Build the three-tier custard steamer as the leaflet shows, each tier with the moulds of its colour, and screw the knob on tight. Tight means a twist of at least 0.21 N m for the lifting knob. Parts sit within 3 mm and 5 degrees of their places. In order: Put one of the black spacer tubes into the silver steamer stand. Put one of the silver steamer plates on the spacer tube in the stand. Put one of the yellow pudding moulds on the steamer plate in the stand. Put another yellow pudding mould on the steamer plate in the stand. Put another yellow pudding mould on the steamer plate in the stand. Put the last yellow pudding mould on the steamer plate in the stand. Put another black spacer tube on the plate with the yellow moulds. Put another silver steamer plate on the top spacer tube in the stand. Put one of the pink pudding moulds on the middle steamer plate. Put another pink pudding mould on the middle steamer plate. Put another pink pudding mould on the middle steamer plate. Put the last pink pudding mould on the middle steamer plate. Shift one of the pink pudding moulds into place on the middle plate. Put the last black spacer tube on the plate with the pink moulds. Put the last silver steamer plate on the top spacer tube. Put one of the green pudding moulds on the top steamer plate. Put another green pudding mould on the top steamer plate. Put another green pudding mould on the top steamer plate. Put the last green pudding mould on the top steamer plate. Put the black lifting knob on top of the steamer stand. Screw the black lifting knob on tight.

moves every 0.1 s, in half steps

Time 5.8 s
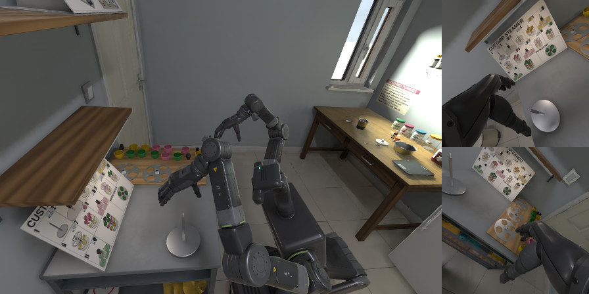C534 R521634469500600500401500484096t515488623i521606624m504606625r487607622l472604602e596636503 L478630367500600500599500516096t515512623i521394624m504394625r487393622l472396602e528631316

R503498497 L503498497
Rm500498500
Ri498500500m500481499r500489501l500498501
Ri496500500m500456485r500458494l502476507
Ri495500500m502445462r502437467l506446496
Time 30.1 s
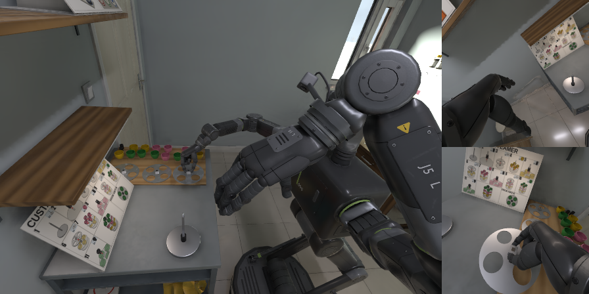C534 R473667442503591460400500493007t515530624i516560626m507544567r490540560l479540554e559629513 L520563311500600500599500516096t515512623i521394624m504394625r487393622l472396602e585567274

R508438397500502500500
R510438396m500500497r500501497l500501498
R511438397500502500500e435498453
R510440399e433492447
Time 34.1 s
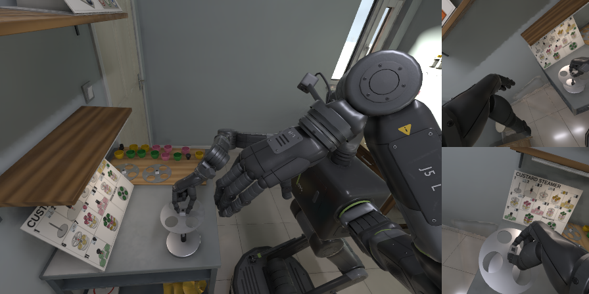C534 R479646366499592460400499500007t515530624i516560626m507545563r490542556l478542551e519627460 L520563310500600500599500516096t515512623i521394624m504394625r487393622l472396602e585567274

R503508503t503512496i502489496r500501500
R501510502
R501510502
R501510502
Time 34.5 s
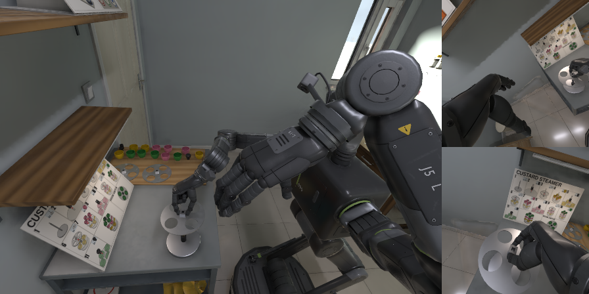C534 R479649366499592460400499500007t517530624i516560626m507545563r490543556l478542551e519629460 L520563310500600500599500516096t515512623i521394624m504394625r487393622l472396602e585567274

R503510503
R503510503
hold
hold
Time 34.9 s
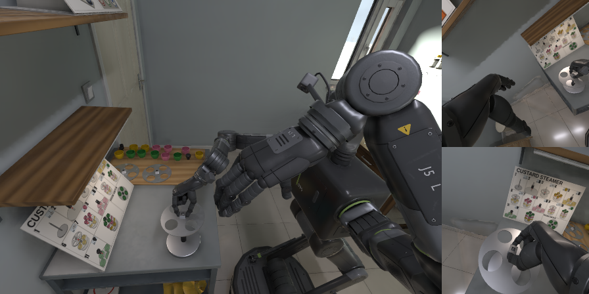C534 R479651366499592460400499500007t517530624i516560626m507545563r490543556l478542551e519630460 L520563310500600500599500516096t515512623i521394624m504394625r487393622l472396602e585567274

hold
R501510502
R501526502t500511497
R501544502e505520506
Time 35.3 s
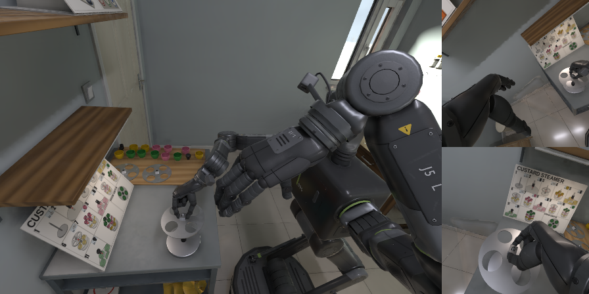C534 R479653366499592460400499500007t517530624i516560626m507545563r490543556l478542551e520631461 L520563310500600500599500516096t515512623i521394624m504394625r487393622l472396602e585567274

R503552503e508524509
R503558503e509528508
R503560503e509532505
R501560502e509532505
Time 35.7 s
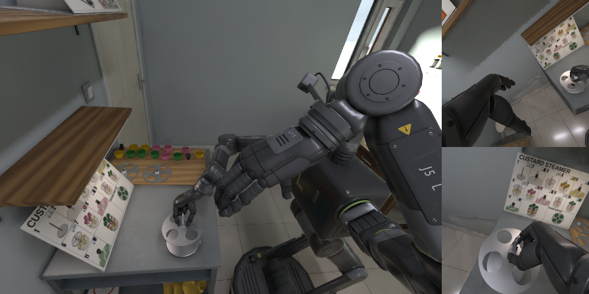C534 R479667366499592460400499500007t516530624i516560626m507545563r490543556l478542551e521637462 L520563310500600500599500516096t515512623i521394624m504394625r487393622l472396602e586567274

R501558502e511532504
R501554502e510528502
R501546502e508522504
R501530502
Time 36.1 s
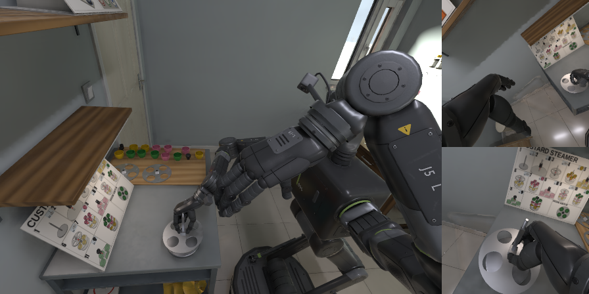C534 R479677366499592460400499500007t516530624i516560626m507545563r490543556l478542551e523642462 L520563310500600500599500516096t515512623i521394624m504394625r487393622l472396602e585567274

R501516502t501509498i501491497
R503506500t500503499i500497499
Rt500499500i500501500
Rt500499500i500501500
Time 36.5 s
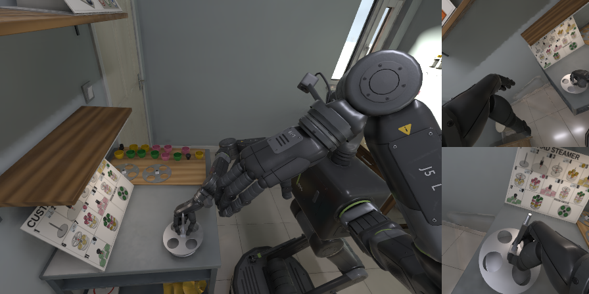C534 R479679366499592460400499500009t515529624i515561626m507545563r490543556l478542551e524644462 L520563310500600500599500516096t515512623i521394624m504394625r487393622l472396602e585567274

Rt500498500i500502500
Rt500498500i500502500
Rt500495500i500507500m500500502r500499501l500499501
Rt500493500i500510500m500501504r500498504
Rt500495500m500500505r500499503l501498505
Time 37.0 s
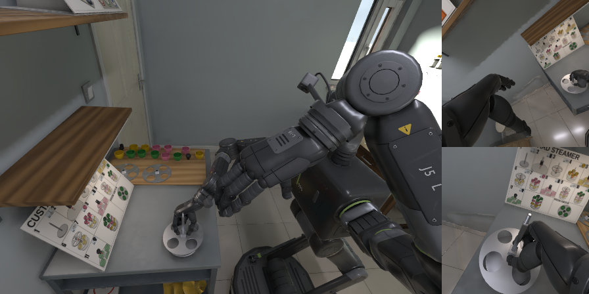C534 R479679366499592460400499500018t515524624i516568626m507545565r490542557l478541552e524644462 L520563310500600500599500516096t515512623i521394624m504394625r487393622l472396602e585567274

Rt500498500i500504500m499500506r500499507l501499503
Rm499499505l501499503
Rm500499505l500499504
Rm500500502r500500502
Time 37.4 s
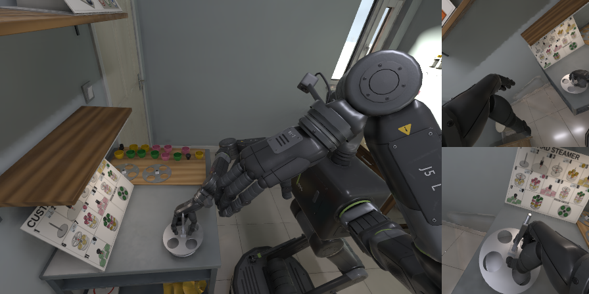C534 R479679366499592460400499500022t515522624i516572626m506544571r490541564l479539556e524644462 L520563310500600500599500516096t515512623i521394624m504394625r487393622l472396602e585567274

Rm500500502r500500502l500500503
hold
hold
R503484503m500499501
R502468509
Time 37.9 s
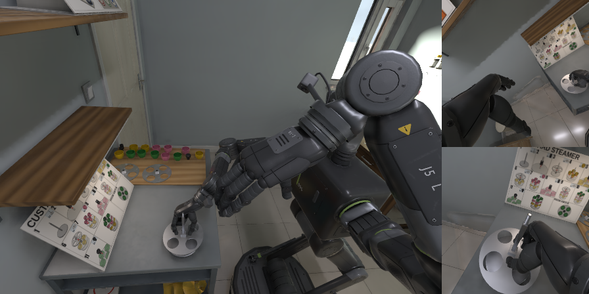C534 R479679366499592460400499500021t515522624i516572626m506544573r490541566l478539559e523643462 L520563310500600500599500516096t515512623i521394624m504394625r487393622l472396602e585567274

R502458534503494503500
R502462566507488505500
R504476596511482507500
R505488610512480508500e537470602
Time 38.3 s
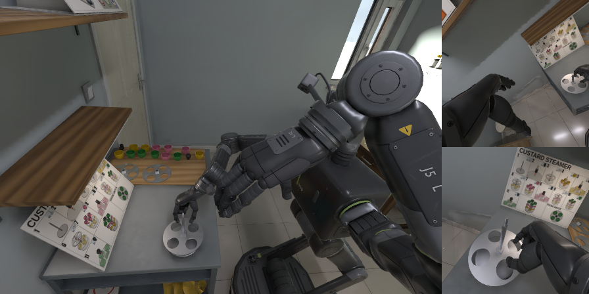C534 R479672377499593464400496493021t515522624i516572626m506543574r490541566l478539559e526639473 L520563310500600500599500516096t515512623i521394624m504394625r487393622l472396602e585567274

R504496618515476509500
R504496618516474510500
R506498617518472509500
R507496616519470510500
